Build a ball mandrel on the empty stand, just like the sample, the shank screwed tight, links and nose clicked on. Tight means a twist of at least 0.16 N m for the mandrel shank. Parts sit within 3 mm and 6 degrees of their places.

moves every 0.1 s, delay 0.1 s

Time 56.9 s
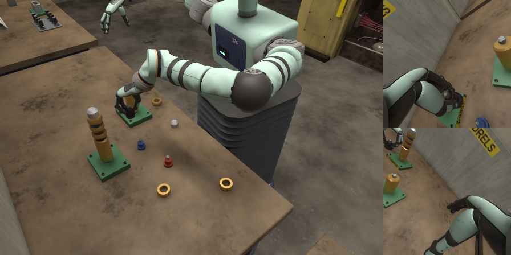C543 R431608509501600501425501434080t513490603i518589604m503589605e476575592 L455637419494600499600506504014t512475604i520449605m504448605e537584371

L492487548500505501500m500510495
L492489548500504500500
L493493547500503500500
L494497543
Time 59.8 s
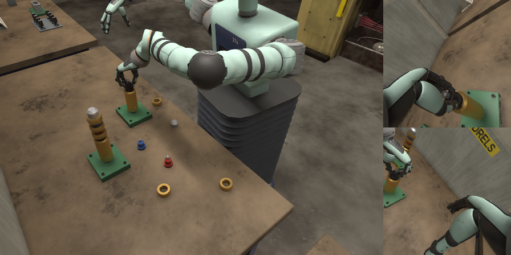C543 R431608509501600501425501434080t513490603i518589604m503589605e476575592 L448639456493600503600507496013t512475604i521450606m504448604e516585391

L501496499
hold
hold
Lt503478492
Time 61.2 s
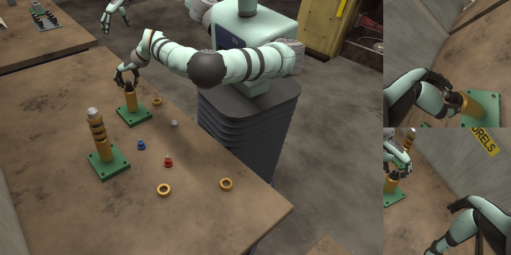C543 R431608509501600500425501434080t513490603i518589604m503589605e476575592 L448639455493600502600507498036t512485604i520436605m504436605e516584392

L504477501i500493500
L507471504500502500500m500497500
L514475511499505500500
L525490521499509499500
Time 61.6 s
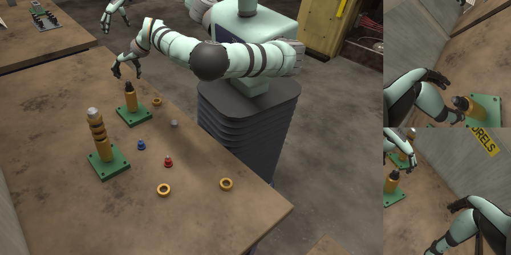C543 R431608509501600500425501434080t513490603i518589604m503589605e476575592 L449629457493600502600507496057t513495604i520426605m505426605e517579392

L532507528499511499500
L532523528499512498500
L527534524499513498500
L522540519499513498500
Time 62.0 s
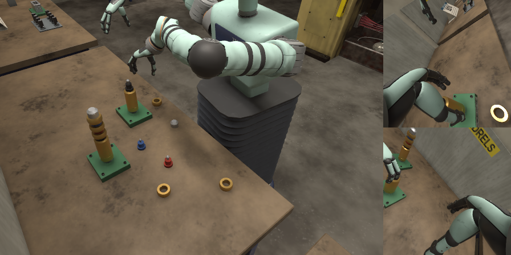C543 R431608509501600500425501434080t513490603i518589604m503589605e476575592 L462635469496600501598505479057t513496604i520426605m505426605e516578394

L517544513499512498500
L512544509499511499500
L508540506500509499500
L505529502500505499500
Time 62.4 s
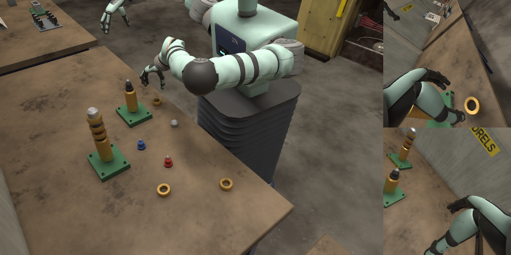C543 R431608509501600500425501434080t513490603i518589604m503589605e476575592 L468655474498600500592502462057t513496604i520426605m505426605e512592395

L503517499500502500500
L502507499
hold
hold
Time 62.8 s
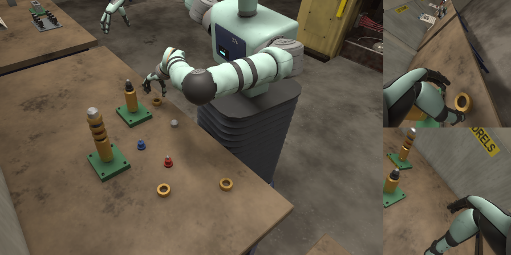C543 R431608509501600500425501434080t513490603i518589604m503589605e476575592 L469662474499600500591501459057t513496604i520426605m505426605e512599395

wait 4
L502498499
hold
hold
L501506500
L500514500
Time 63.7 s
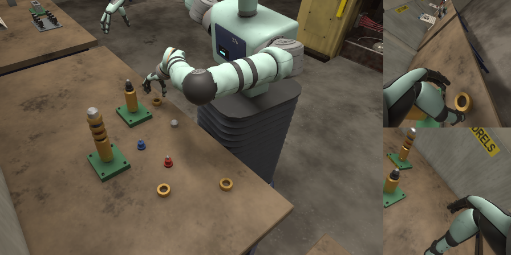C543 R431608509501600500425501434080t513490603i518589604m503589605e476575592 L469661474498600500591501459057t513496604i520426605m505426605e512599394

L500517500
L501518500
L502515499
L502510499
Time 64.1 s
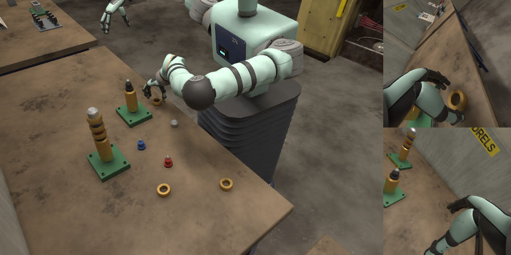C543 R431608509501600500425501434080t513490603i518589604m503589605e476575592 L468669474499600500591501459057t513496604i520426605m505426605e512605395

L501504500
hold
hold
hold
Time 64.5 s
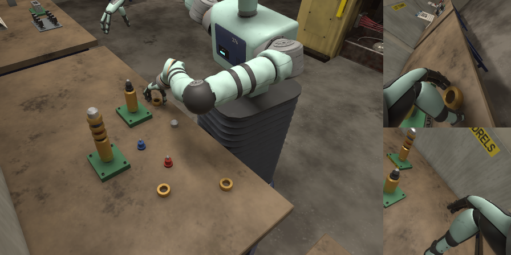C543 R431608509501600500425501434080t513490603i518589604m503589605e476575592 L469672474499600500591501459057t513496604i520426605m505426605e512608395

Lt500493500i500507500m500506500
L501498500500501500500t500488500i500512500m500511500
Lt500487500i500513500m500512500
L502499499t500499500i500501500m500502500
L502499499t500492499i499502500m500502499
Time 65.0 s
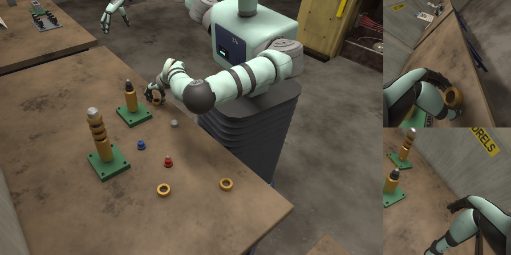C543 R431608509501600500425501434080t513490603i518589604m503589605e476575592 L468672474499600500591501458039t513487605i520436605m505435606e512608395

Lt501480496i499508499m500507497
Lt502470491i498515497m500514495
L501496500500499500500
L501488500t503470490i498518496m500516495
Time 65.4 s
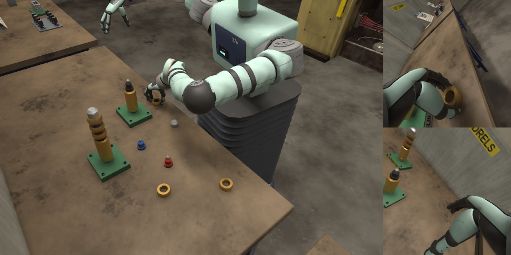C543 R431608509501600500425501434080t513490603i518589604m503589605e476575592 L469672474499600500591501458036t513484604i520436605m505435605e512608395

L501478500t503471491
L500465499
L499454497e502463497
L496449495t503472491i499515496m500514496
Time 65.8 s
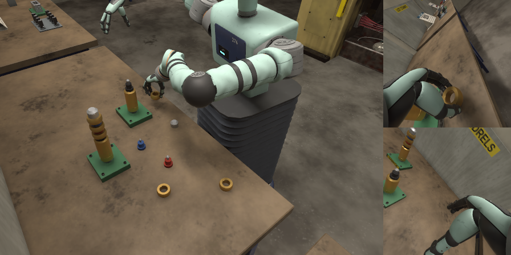C543 R431608509501600500425501434080t513490603i518589604m503589605e476575592 L468661474499600500591501459035t513484604i520437605m505436605e512601395

L493448492t502474492i499514497m500513496
L489449488t502475493i499513497m499512497
L486450485t502477493
L482455481t502477494i498512498m499511497
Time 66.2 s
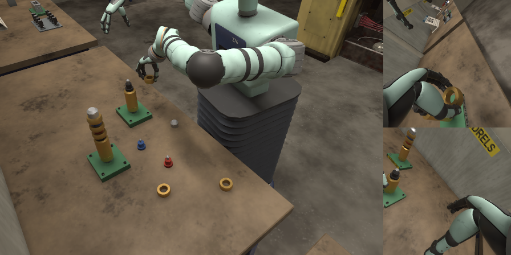C543 R431608509501600500425501434080t513490603i518589604m503589605e476575592 L464639470499600500591501459036t513485604i521437605m505436605e515585393

L477462477t502478494i498511498
L472474473
L472487472
L480501479
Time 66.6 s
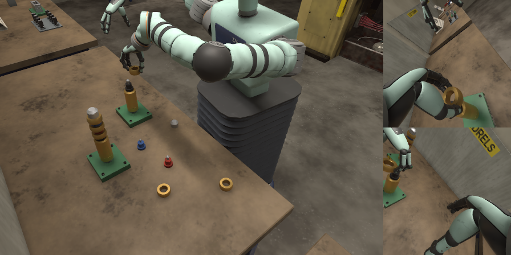C543 R431608509501600500425501434080t513490603i518589604m503589605e476575592 L453625459499600500591501459036t513485604i520437605m505436605e518578390

L489510489
L497508496t502476494i499512497
hold
hold
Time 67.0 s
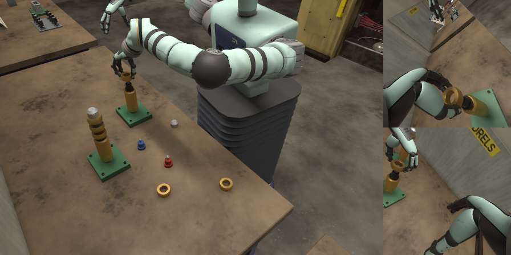C543 R431608509501600501425501434080t513490603i518589604m503589605e476575593 L448628455499600500591501459036t513485604i520437605m505436605e518582389

hold
L501499499
L501503500
L501507502500500499500
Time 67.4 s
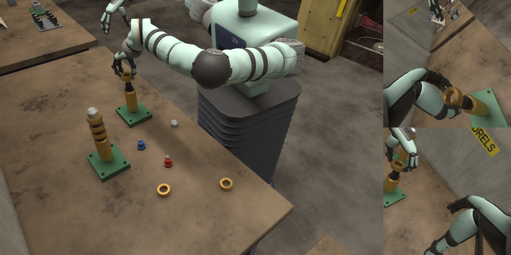C543 R431608509501600500425501434080t513490603i518589604m503589605e476575592 L448629455499600500591501459036t513485604i520437605m505436605e518582389

L501509501
L502509500
L502510500
L502510500
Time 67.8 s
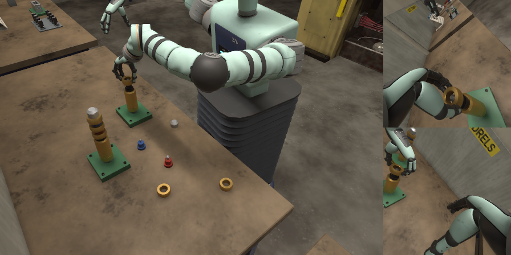C543 R431608509501600500425501434080t513490603i518589604m503589605e476575592 L448634455500600500591500459036t513485605i520437605m505436605e517585389

L502508500
L502506500
L501504499
L501502499
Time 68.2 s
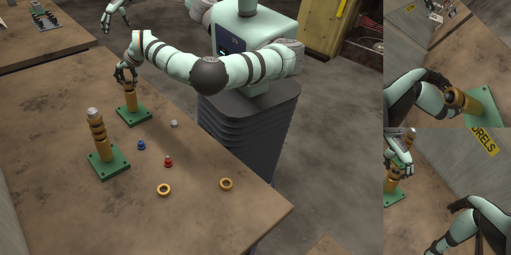C543 R431608509501600500425501434080t513490603i518589604m503589605e476575592 L448638455500600500591500459036t513485604i520437605m505436605e517587389

hold
L502499500
Lt502475493m500512497
hold
Lt502481496i499509499m500509498
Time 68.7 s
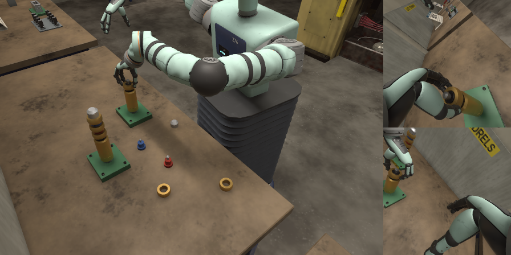C543 R431608509501600500425501434080t513490603i518589604m503589605e476575592 L448638455500600500591500459036t512485604i520437605m505436605e517588389

Lt501494499i500503499m500503499
Lt500501500i500499500m500499500
L502499500500499500500t500501500i500499500m500499500
L502498500t500502500i500498500m500498500
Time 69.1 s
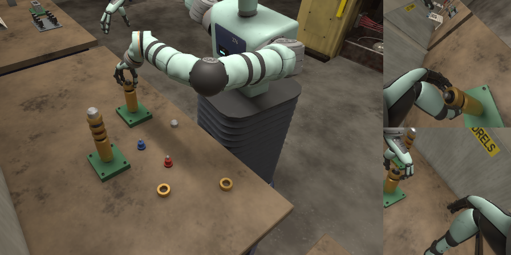C543 R431608509501600500425501434080t513490603i518589604m503589605e476575592 L448638455500600500591500459039t512486604i521436605m505435605e517588389

Lt500502500i500498500m500498500
L501497499500499501500t500507500i500495500m500495500
L501497499i500494500m500494500
L502496500500499500500t501505500i499496500m500496500
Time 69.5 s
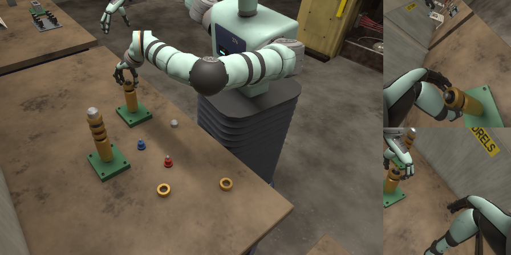C543 R431608509501600500425501434080t513490603i518589604m503589605e476575592 L448638455499600500592500460046t512490605i521432605m505431605e517588389

L502489500t501501500
L502481499
L505477493
L510477485500499500500m501500500
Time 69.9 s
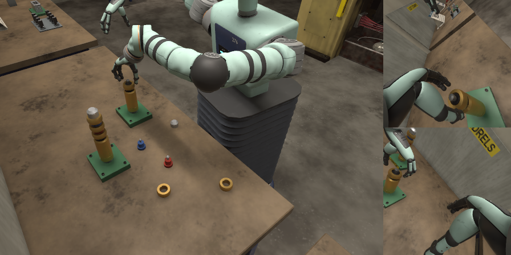C543 R431608509501600500425501434080t513490603i518589604m503589605e476575592 L448633455500600500592500461052t513493605i520429605m505429605e517585389

L517485472500498500500
L524494462500496501500
L527501457500494501500
L528505456500492501500
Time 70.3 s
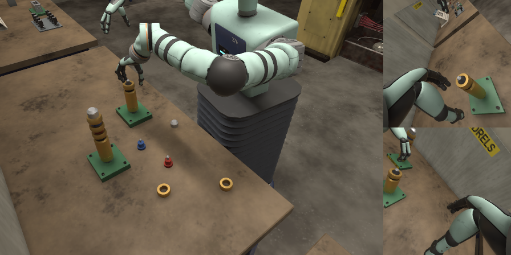C543 R431608509501600500425501434080t513490603i518589604m503589605e476575592 L456628442498600500594502465051t513493605i520429605m506429605e526581380

L528508456500491500500
L527510457500490500500
L527512457500490501500
L527515458500491501500
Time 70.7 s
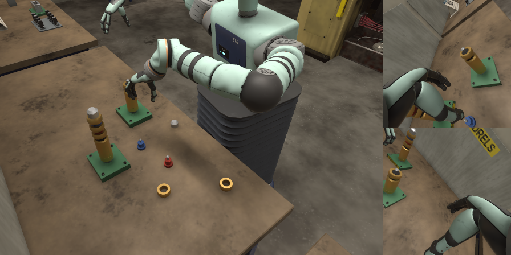C543 R431608509501600500425501434080t513490603i518589604m503589605e476575593 L468632423496600500598504479051t513493605i520429605m506429605e543583368

L526518459500491500500
L525520459500490500500
L524523461500491501500
L523527465500492501500
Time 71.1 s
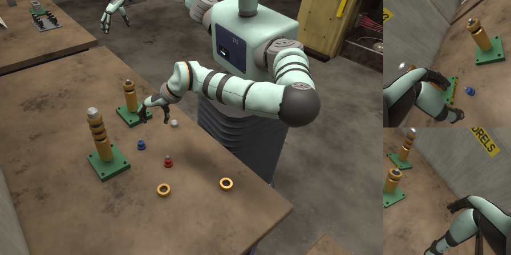C543 R431608509501600500425501434080t513490603i518589604m503589605e476575593 L479641405495600500600505493051t513493605i520429605m506429605e562586361

L520531471500493501500
L515533477500494500500
L509528486
L504520494
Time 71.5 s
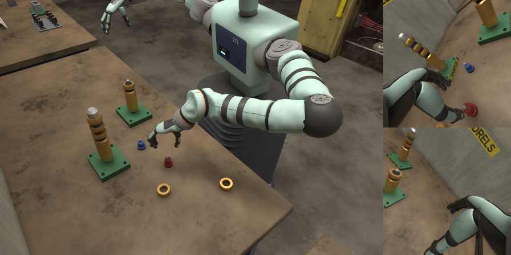C543 R431607509501600500425501434080t513490603i518589604m503589605e476575593 L486655393494600500600506503051t513493605i520429605m506429605e574592358

L502510498
hold
hold
hold
hold
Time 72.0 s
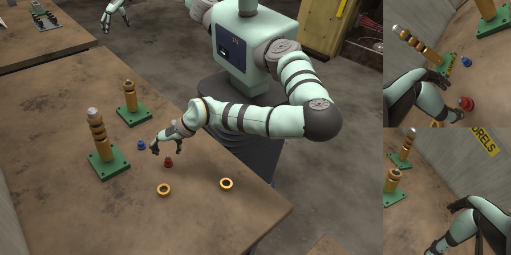C543 R431608509501600501425501434080t513490603i518589604m503589605e476575592 L487659392494600499600506503051t513493605i520429605m506429605e575595358

hold
L500499501500499501500
hold
hold
hold
